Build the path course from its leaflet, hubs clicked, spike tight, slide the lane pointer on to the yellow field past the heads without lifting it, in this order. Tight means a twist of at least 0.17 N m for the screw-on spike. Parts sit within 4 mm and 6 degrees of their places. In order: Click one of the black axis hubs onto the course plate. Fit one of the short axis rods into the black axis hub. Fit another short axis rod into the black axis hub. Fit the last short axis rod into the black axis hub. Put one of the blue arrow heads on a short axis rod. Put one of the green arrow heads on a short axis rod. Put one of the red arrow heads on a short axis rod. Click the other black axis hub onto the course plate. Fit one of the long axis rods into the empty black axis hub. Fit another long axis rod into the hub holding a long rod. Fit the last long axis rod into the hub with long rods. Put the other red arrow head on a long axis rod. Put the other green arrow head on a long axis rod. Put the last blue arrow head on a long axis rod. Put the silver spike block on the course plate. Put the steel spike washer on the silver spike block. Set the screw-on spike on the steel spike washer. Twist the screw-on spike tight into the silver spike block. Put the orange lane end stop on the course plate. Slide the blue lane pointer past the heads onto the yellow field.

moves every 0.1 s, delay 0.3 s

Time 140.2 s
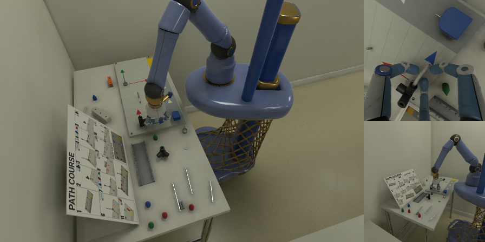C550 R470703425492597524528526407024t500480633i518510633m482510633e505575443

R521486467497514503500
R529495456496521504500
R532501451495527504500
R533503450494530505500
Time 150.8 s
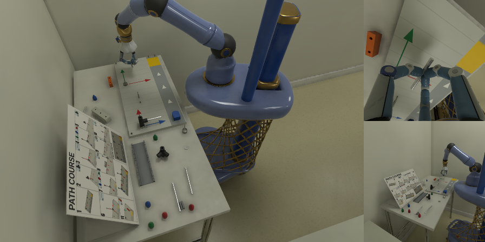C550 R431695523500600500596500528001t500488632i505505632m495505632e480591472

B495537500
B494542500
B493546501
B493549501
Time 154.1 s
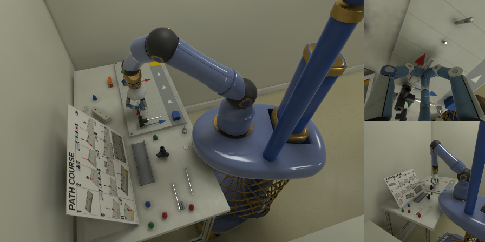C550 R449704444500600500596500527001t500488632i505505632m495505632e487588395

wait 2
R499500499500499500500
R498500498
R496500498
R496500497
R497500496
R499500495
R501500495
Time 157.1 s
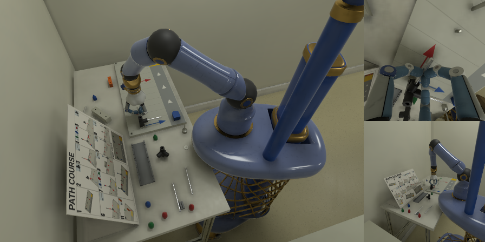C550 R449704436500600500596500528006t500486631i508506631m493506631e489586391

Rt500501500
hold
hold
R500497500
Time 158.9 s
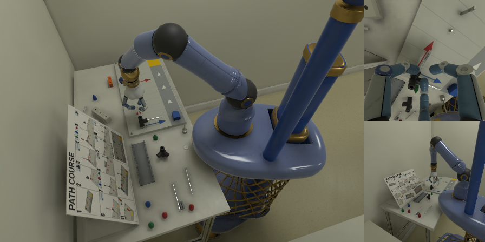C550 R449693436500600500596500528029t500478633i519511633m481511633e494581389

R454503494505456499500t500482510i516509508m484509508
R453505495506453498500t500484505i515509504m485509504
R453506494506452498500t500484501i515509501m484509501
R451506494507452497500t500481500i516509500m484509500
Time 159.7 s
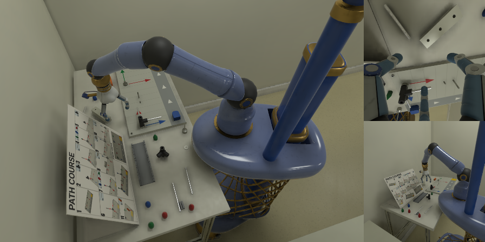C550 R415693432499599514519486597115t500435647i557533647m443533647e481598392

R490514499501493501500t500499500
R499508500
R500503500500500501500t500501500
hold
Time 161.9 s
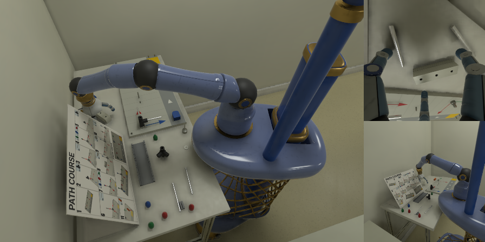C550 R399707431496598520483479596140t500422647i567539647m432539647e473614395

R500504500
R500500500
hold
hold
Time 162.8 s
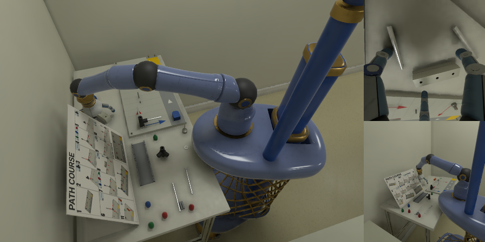C550 R399708431496598520483480596140t500422647i567539647m432539647e473615395

R500499501
R499499502
R497499503
R497500503
R497500504
R496500504
R496500505
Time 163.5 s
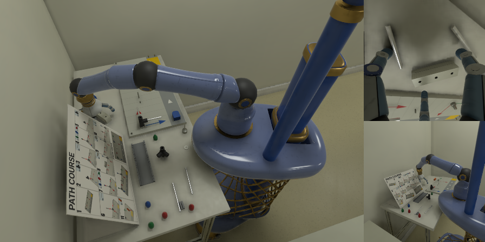C550 R399708432496598520483479596140t500422647i567539647m432539647e473616396

R496500505
R496499505
R496499505
R496500505
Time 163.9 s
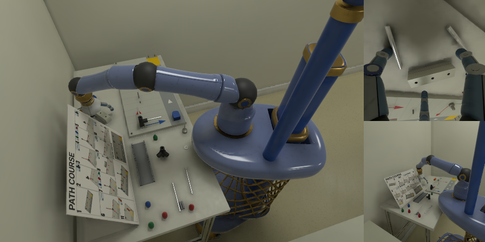C550 R397708434496598520483479596140t500422647i567539647m432539647e472619398

R496500505
R496500505
R496500504
R496500504
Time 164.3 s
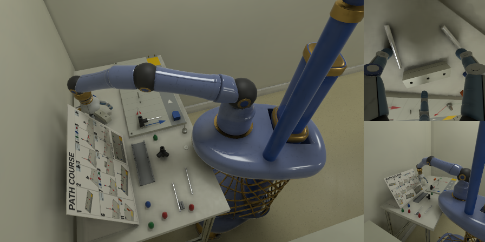C550 R395708436496598520483479596140t500422647i567539647m432539647e471621401

R497500504
R497500503
R498499502
R499498501
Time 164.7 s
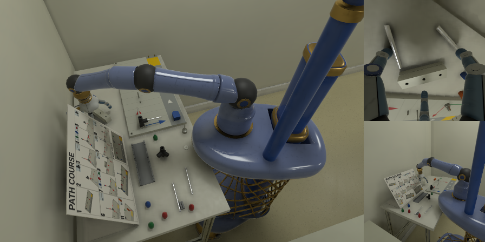C550 R394708438496598520483479596140t500422647i567539647m432539647e471624403

R501495500
R501490499
R500487499
R500490500
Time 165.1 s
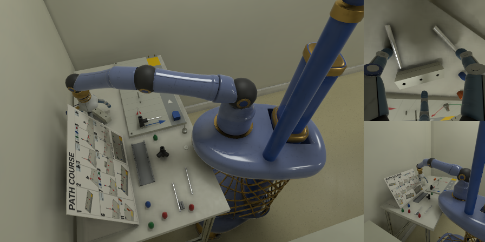C550 R393707438496598520483479596140t500422647i567539647m432539647e471624403

hold
hold
hold
R504497501500496499500t500506500i496498500m505497500
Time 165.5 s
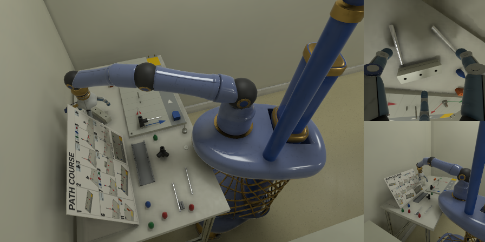C550 R393703438496598520483479596140t500422647i567539647m432539647e471622403

R509494502500491498500t500511500i491495500m509494500
R519489504500478495500t500511500i491495500m510494500
R528484506499465493500t500508500i491495500m509494500
R532481506499456491500t500505500i491495500m510494500
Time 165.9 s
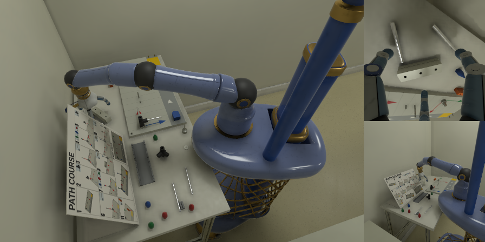C550 R395702439496598520477480595129t500428647i563536647m437536647e472619402

R531482505499452490500t500504500i491495500m510494500
R529484503499450490500t500505500i491495500m510495500
R527485501498450490500t500507500i491494500m510495500
R526486498498450491500t500508499i491494499m510494499
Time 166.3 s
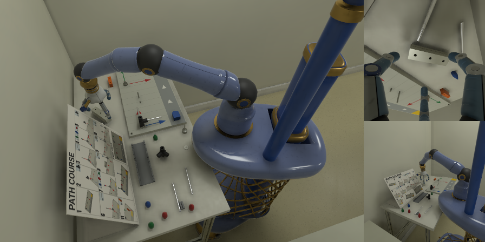C550 R407696440496598517426486565105t500437647i552530647m449529647e479601403

R523488494498450492500t500509500i490494498m510494496
R518492487498450492500t500509500i490494493m510494491
R511496481498450492500t500508500i490494490m511494487
R501502478498449493500t500509498i489494488m510494490
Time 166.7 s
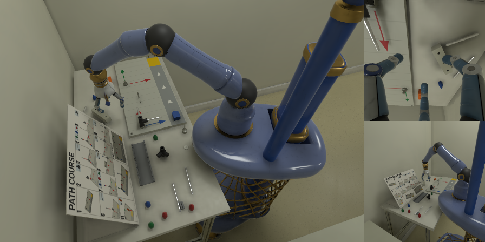C550 R418690439497599513400497499081t500446646i541523646m462522646e487589409

R492506479498449494500t500511492i490495492m510494494
R485510482498450495500t500512489i490495496m509495498
R481512486498450495500t500512489i492495499m505497500
R478514490497449496500t500510493i495497500m504498500
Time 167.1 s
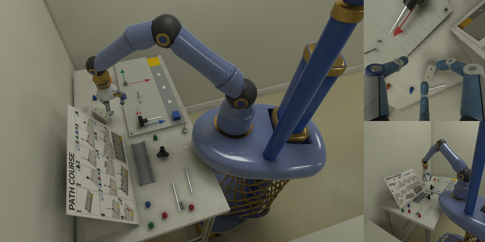C550 R419690431498600509427505431052t500458644i527515634m475515633e489587412

R475514492497449497500t500508497i496497500m503498500
R473515493497450497500t500506499
R472517492497450498500t500505500m502499500
R472522493497451499500t500505500
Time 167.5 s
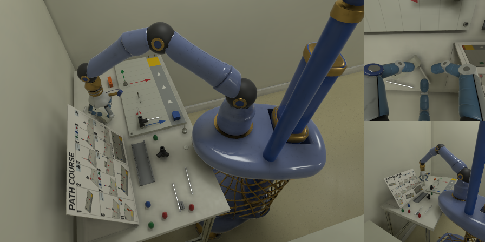C550 R410696426500600505493505400032t500472633i519511633m481511633e483598417

R475525494497456500500t500503499i498499499m501499499
R485522496498471500500t500505497i494497496m506497496
R494516498499487501500t500500499i499500500m501499500
R499508499500496501500t500503499i496498498m504498498
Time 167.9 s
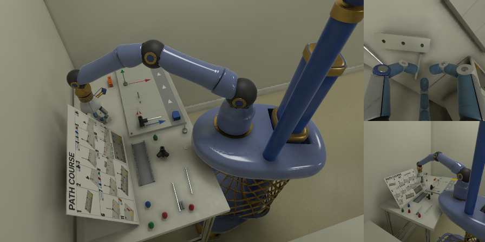C550 R399704423501600501558500419025t500478633i517510633m483510633e475616420

R500504500t500500502i503502502m497502502
hold
hold
hold
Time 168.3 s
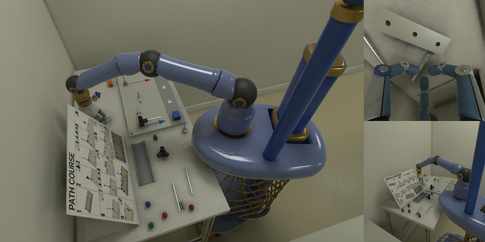C550 R397709423500600500568500426019t500481631i514508631m486508631e474621420

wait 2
R500501500
R500503499
R500505499
R499505500
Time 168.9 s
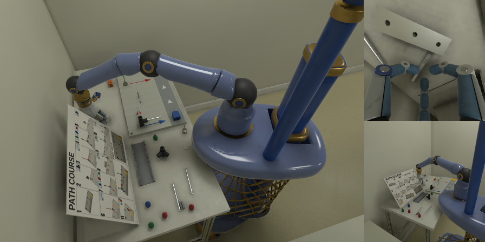C550 R397709423500600500568500426024t500480633i517510633m483510632e474621420

R499505500
R500505500
R500505500
R500505500
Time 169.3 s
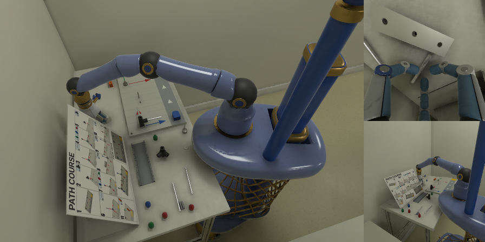C550 R397711423500600500568500426024t500480633i517510633m483510632e474623419

R500505499
R500505500
R500505500
R499505500
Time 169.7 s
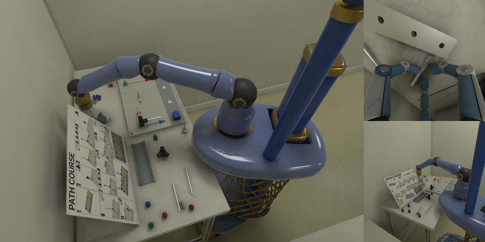C550 R397713422500600500568500426024t500480633i517510633m483510632e473624419

R499505500
R500505500
R500500500
hold
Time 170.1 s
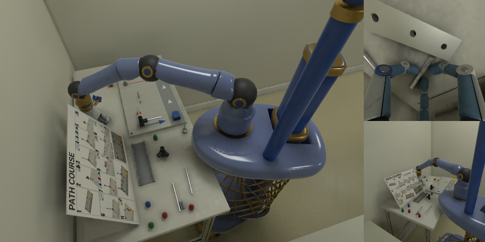C550 R396716422500600500568500426024t500480633i517510633m483510632e473626419

hold
R501500500
hold
hold
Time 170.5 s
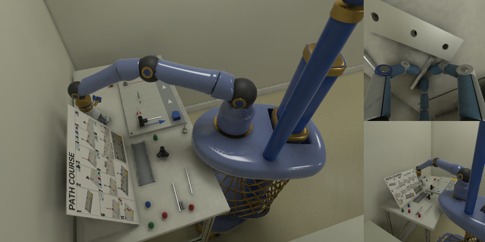C550 R396716422500600500568500426024t500480633i517510633m483510632e473626419

R501499500t500502500i499499500m501499500
Rt500506500i496497500m504497500
hold
Rt500505500i496498500m504498500
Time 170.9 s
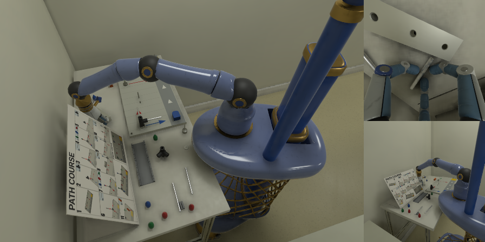C550 R397716422500600500568500426023t500481633i517510633m483510632e473626419

Rt500504500i495498500m504498500
Rt500504500i495498500m504498500
Rt500499500i495497500m504497500
Ri495497500m504497500
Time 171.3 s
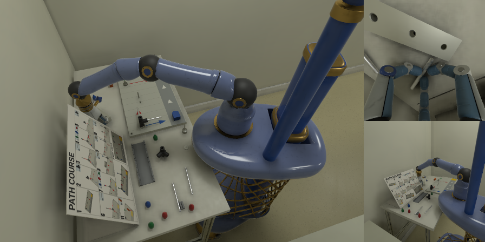C550 R397715422500600500568500426012t500487633i512507633m487507633e473625419

R500500500i495496499m505497499
Ri495496499m505497499
hold
Rt500505497i495496495m505497496
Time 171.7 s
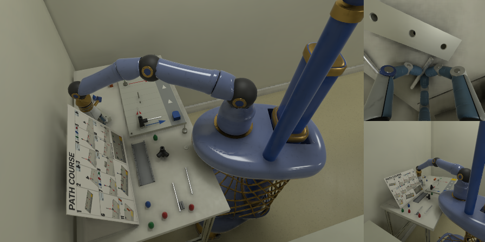C550 R397715422500600500568500426006t500485633i507505633m492505633e473625419

Rt500512492i486492487m513492488
Rt500518486i479488477m520488478
Rt500519486i478487475m522487476
Ri478486475
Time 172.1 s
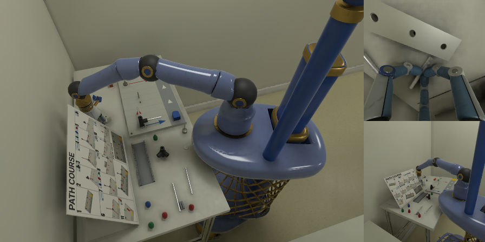C550 R397715422500600500568500426003t500486632i506504633m494504632e473625419

Ri478486476
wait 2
R500495500
R501489501
R507478507
R516469514
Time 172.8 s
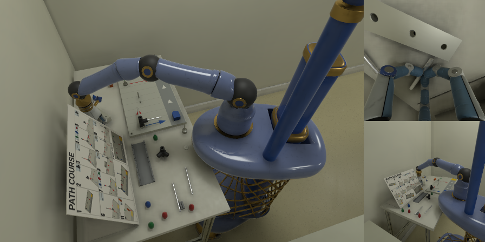C550 R397715422500600500568500426002t500488632i505505632m494505632e473625419

R529466522
R539469527500500499500
R543472523504498495500
R541474514509494490500
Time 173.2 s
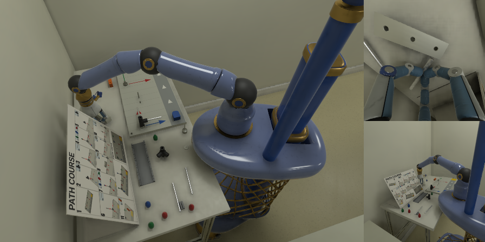C550 R401705426500600501568501426002t500488632i505505632m494505632e479611424

R533479505514491485500
R526484502519489483500
R520487499522488483500
R518488497524487484500
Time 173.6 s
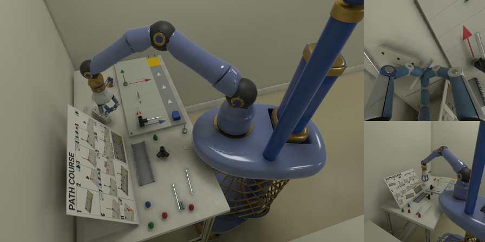C550 R418694434508599509571501430001t500488632i505505632m494505632e486596424

R518489497524487485500
R517490496525486487500
R517490495525485489500
R517491494525484491500
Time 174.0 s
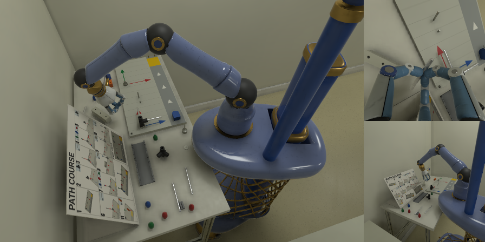C550 R428689435525588541583502444001t500488632i505504632m494505632e483595411

R517491494525483493500
R517491494525483494500
R518491493524482496500
R518492492523481497500
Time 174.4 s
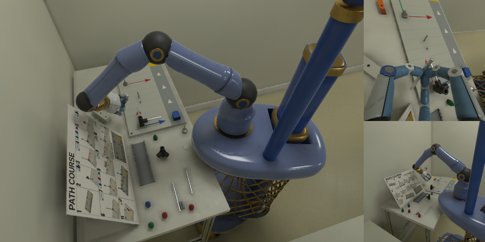C550 R435684434524565572593505464001t500488632i505505632m494505632e483593397

R518492490522480498500
R518492488521479498500
R519491487519478499500
R520492486518477500500
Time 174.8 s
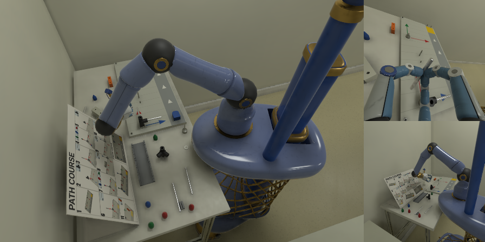C550 R442680432505536593599507492001t500488632i504505632m494505632e486592384

R520495485516477500500
R519500485513479500500
R512505491508486500500
R504509497504494500500
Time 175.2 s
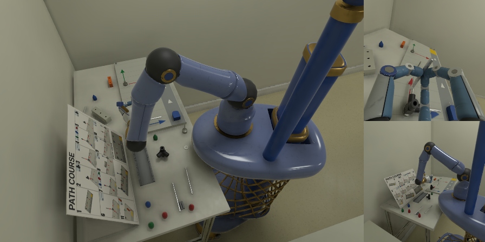C550 R449676426473510596596504526001t500488632i504505632m494505632e490592371

R500508500
R500504501501500500500e496505502
hold
R500501500
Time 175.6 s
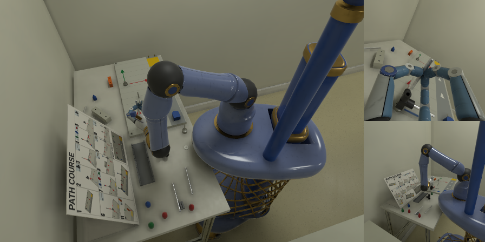C550 R452678422457501590590500543001t500488632i504505632m494505632e489597366

hold
R500500500
hold
hold
